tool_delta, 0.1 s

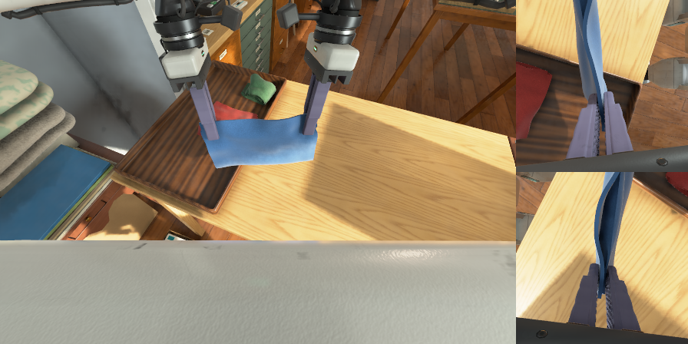R 112 333 311, -7 96 -26, -6 26 96, 11. L -100 332 295, 10 96 -25, 6 -26 -96, 7. Base. Head 0 60. Camera 509, 0 87 50, 100 0 0

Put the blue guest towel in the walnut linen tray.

R515496504501501503495 L486498499499498502497 B500500500 E500500
